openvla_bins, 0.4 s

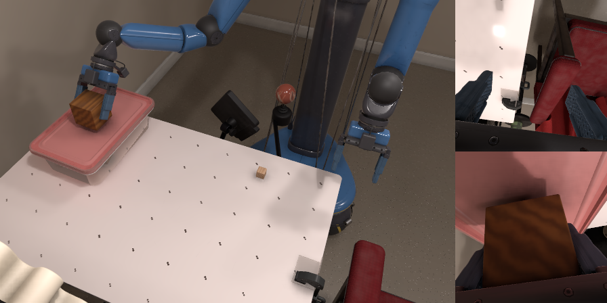R -392 -116 1091, -28 95 13, 92 31 -25, 79. L 329 50 983, -18 90 41, 93 29 -23, 94. Camera 881, 3 -68 -73

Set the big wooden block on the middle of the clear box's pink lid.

126 129 130 128 128 128 188 128 128 128 128 128 128 255
